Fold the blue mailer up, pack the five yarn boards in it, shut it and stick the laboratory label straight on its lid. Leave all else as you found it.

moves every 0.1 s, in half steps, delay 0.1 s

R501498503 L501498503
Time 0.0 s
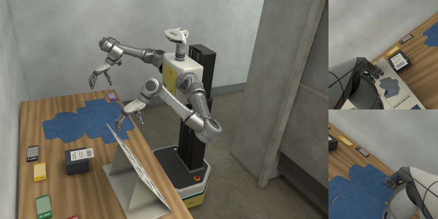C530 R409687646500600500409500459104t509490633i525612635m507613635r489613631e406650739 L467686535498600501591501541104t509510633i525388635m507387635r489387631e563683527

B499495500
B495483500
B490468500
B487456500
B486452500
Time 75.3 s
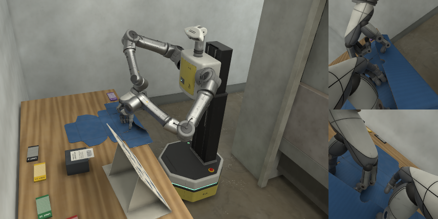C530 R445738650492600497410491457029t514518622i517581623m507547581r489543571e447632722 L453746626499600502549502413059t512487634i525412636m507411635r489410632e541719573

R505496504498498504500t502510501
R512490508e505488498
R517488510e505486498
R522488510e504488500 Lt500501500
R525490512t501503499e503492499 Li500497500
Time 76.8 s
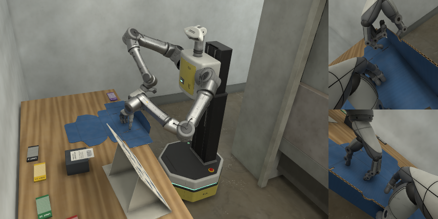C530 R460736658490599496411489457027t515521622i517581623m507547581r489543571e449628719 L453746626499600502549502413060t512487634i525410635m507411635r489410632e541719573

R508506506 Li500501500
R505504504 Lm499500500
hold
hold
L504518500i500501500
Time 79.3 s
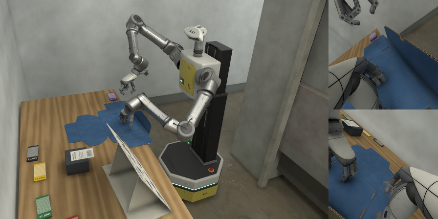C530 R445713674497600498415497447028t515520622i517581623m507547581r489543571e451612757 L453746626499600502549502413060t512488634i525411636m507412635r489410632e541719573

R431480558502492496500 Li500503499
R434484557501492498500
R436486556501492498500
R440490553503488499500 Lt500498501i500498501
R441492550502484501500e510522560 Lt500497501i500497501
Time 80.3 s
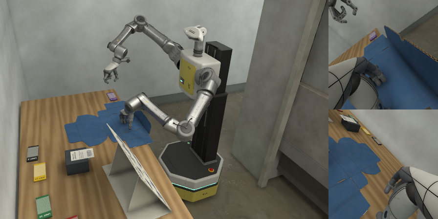C530 R413706703500600500428500430028t515520622i517581623m507547581r489543571e457623796 L453745626500600502549501413059t512487635i525412635m507411635r489410632e541718573

R477500525500492500500e501522521
R484498515500494500500e499516511
R488502507500494500500e493534514 Li500497500
R487500509498494499500e488572530
R487502514500496500500e484602539 Lt500497500m500499501
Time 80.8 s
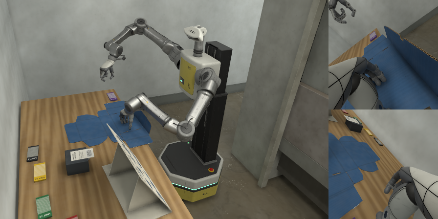C530 R406706710500600500434500424028t515520622i517581623m507547580r489543571e458630803 L453746626500600502549502413059t512487634i525412635m507411635r489410632e541719573

R488500516e487596532
R493498510e494556517 Li500498501
Lt500497501
hold
hold
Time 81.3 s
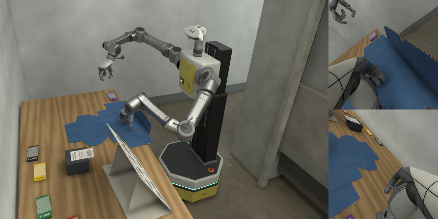C530 R403706713500600499436500423028t515520622i517581623m507547581r489543571e456647809 L453746626499600502549502413059t512487634i525412635m507411635r489410632e541719573

Li500497500
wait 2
R502498496
R503500495
Lm499498501
hold
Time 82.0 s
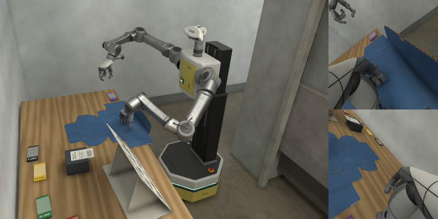C530 R403706712500600499436500423028t515520622i517581623m507547581r489543571e456647809 L453746626500600502549502413059t512487634i525412636m507411635r489410632e541718573

hold
R501498498498500499500 Li500496500
R505498489495502497500
R509496476486506491500 Lt500497500
R516492457476510485500 Li500498500m500498501
R521486441466514478500
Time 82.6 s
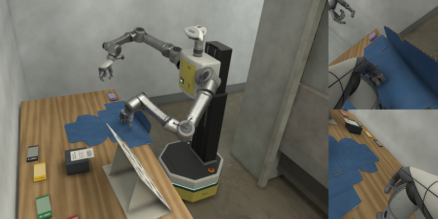C530 R404706710503600495434498425028t515520622i517581623m507547581r489543571e455648809 L453746626500600502548502413060t512487634i525410635m506411635r489410632e541718573

R523482427457518469500 Li500499500
R523472418447524462500e486526487 Lt501497499
R517460411439532452500e484530486 Li501500500
R506446412432540442500e484540486 Li500501500
R487440419426546432500e483550485
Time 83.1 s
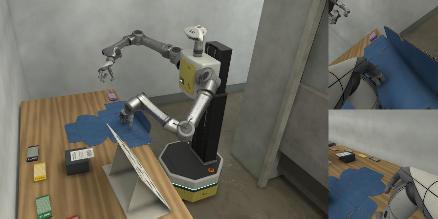C530 R410699689526584453419493441028t515520622i517581623m507547581r489543571e452653806 L453746626499600502549502413061t512487633i525410635m506411635r489410632e541719573

R465436433422554422500
R436438452418562411500 Lt501496501
R406458480415570403500 Li500502500
R378486511415578394500
R359528547416586388500e495580487
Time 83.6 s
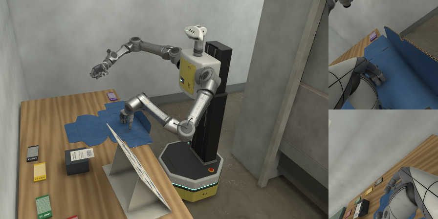C530 R397681673523509403407532481028t515520622i517581623m507547581r489543571e449667803 L453746626499600502549502413060t512487634i525410635m506411635r489410632e542718573

R353582579418594382500e500588487 Li500502500
R366644607423600380500e504590486
R400674614434596385500e505578485 Li500503500
R442658581452574400500e499548479
R473604529467544420500e485506471 Lm500497501
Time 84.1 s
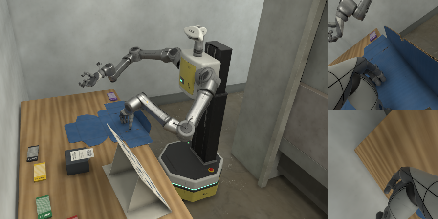C530 R359704696429469436471595487028t515520622i517581623m507547581r489543571e449687800 L453746626500600502549502413060t512488634i525410635m506412635r489410632e541718573

R491560491474522433500e478478467
R503542475476514438500 Lt501495500i500503500
R512536470475512440500
R511530476473520439500
R498526499469540430500
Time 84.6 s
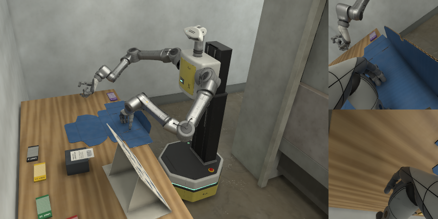C530 R356725697409508459525589463028t515520622i517581623m507547581r489543571e445685794 L453746626500600502549502413060t512487634i525411635m506412635r489410632e541719573

R488522521464566417500 Lm500497501
R495518529461580409500 Li500503500
R515512520464582408500
R531502505468574412500e485482462
R542494491472564418500 Li500503500
